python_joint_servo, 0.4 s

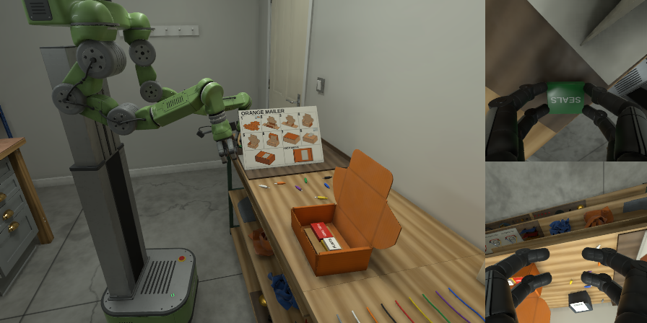R joints 1 -45 96 61 41 -121 -49, 478 -201 1060, 26 0 -97, 0 100 0, 39, tips 19 -28 131, 18 28 131, -18 28 131, -18 -28 130. L joints 16 4 47 44 39 -117 76, 536 330 908, 0 0 -100, -61 -79 0, 48, tips 19 31 146, 18 -33 146, -18 -32 146, -18 32 146. Torso joints 828. Base. Camera 511 -1111 1464, 1 91 -42, 100 -2 -2
right.servo_j([0.012, -0.785, 1.682, 1.072, 0.724, -2.105, -0.860])
right.gripper.move(0.039)
right.move_thumb(0.019, -0.028, 0.131)
right.move_index(0.018, 0.028, 0.131)
right.move_middle(-0.018, 0.028, 0.131)
right.move_ring(-0.018, -0.028, 0.130)
left.servo_j([0.283, 0.069, 0.821, 0.773, 0.682, -2.040, 1.318])
left.gripper.move(0.048)
left.move_thumb(0.019, 0.031, 0.146)
left.move_index(0.018, -0.033, 0.146)
left.move_middle(-0.018, -0.032, 0.146)
left.move_ring(-0.018, 0.032, 0.146)
torso.move(0.828)
base.move(0.000, 0.000, 0.000)

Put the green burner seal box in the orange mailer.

right.servo_j([0.013, -0.788, 1.682, 1.076, 0.724, -2.104, -0.862])
right.gripper.move(0.040)
left.servo_j([0.309, 0.027, 0.990, 0.781, 0.783, -2.211, 1.392])
left.gripper.move(0.033)
left.move_thumb(0.019, 0.012, 0.141)
left.move_index(0.018, -0.007, 0.139)
left.move_middle(-0.018, -0.006, 0.138)
left.move_ring(-0.018, 0.007, 0.139)
